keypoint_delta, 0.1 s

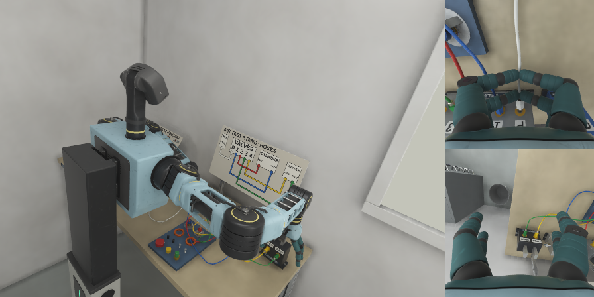R 307 638 671, -1 100 0, -86 0 50, 112, tips 19 -66 131, 19 66 131, -19 66 131, -19 -66 131. L -59 811 1088, 6 99 8, -73 -1 69, 0, tips 19 6 110, 19 -8 110, -19 -7 110, -19 7 110. Base. Camera 856, 6 39 92, 99 -15 0

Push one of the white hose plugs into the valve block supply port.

R500500500496500502504500498t500500500i500500500m500500500r500500500 L502499502t500495497i500505497m500504497r500496497 B500500500
